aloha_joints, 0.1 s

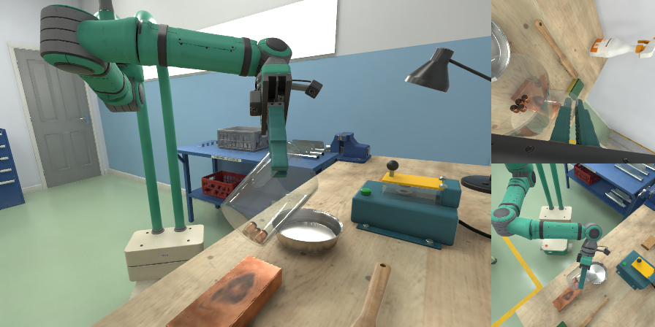R joints -2 102 -96 94 -126 97 14, 697 403 205, 74 -15 -65, 65 -10 76, 9. Camera 1049 304 302, -96 13 -24, 14 99 -3
[-0.039, 1.774, -1.684, 1.634, -2.197, 1.692, 0.245, 0.07]

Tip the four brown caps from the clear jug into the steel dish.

[-0.122, 1.790, -1.771, 1.594, -2.236, 1.757, 0.220, 0.00]
